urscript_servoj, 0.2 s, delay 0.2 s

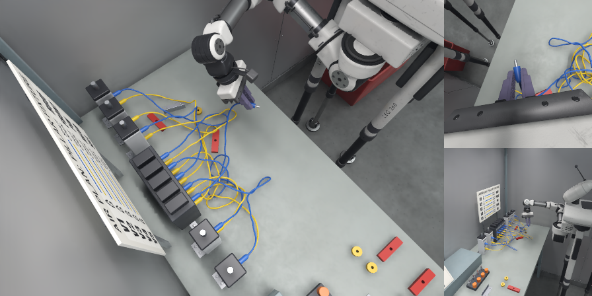R joints 91 109 -74 111 144 -100 -92, 547 -123 1101, -27 43 -86, 85 53 0, 12. Torso joints 631. Base. Camera 885 192 1846, -23 -32 -92, -76 64 -3
servoj([1.5798, 1.8940, -1.2915, 1.9435, 2.5068, -1.7440, -1.6102])
rq_move(226)
set_torso([0.631])
set_base([0.000, 0.000, 0.0000])

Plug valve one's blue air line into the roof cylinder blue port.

servoj([1.6201, 1.8574, -1.2584, 1.7236, 2.3944, -1.6063, -1.1188])
rq_move(254)
